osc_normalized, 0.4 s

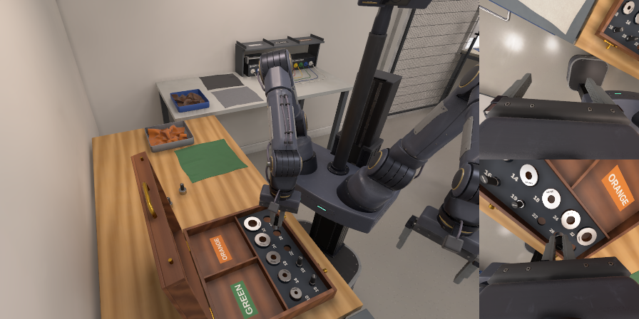R 425 33 110, 0 -1 -100, 50 -87 1, 13. L 346 397 224, 0 0 -100, 0 -100 0, 110. Base. Camera 917 352 772, -57 -56 -60, -71 70 2

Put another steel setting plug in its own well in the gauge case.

[-0.042, 0.312, -0.235, 0.000, 0.000, 0.000, 1.00, 0.000, 0.000, 0.000, 0.000, 0.000, 0.000, -1.00, 0.000, 0.000, 0.000]
